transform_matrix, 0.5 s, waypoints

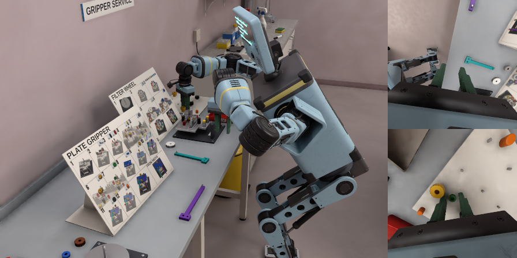R 570 -302 23, 0 0 -100, 65 -76 0, 29. L 350 270 172, -1 1 -100, 97 -24 -1, 32. Base. Camera 321 1596 828, 10 -89 -44, -99 -10 -1
right matrix: 0.756 0.655 0.001 0.570 0.655 -0.756 0.005 -0.302 0.004 -0.003 -1.000 0.023; gripper: 0.029
left matrix: 0.242 0.970 -0.006 0.350 0.970 -0.242 0.007 0.270 0.006 -0.007 -1.000 0.172; gripper: 0.032
base: 0.000 0.000 0.000

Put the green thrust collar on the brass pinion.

right matrix: 0.756 0.655 0.002 0.570 0.655 -0.756 0.005 -0.302 0.005 -0.002 -1.000 0.021; gripper: 0.000
left matrix: 0.242 0.970 -0.006 0.350 0.970 -0.242 0.007 0.270 0.005 -0.007 -1.000 0.172
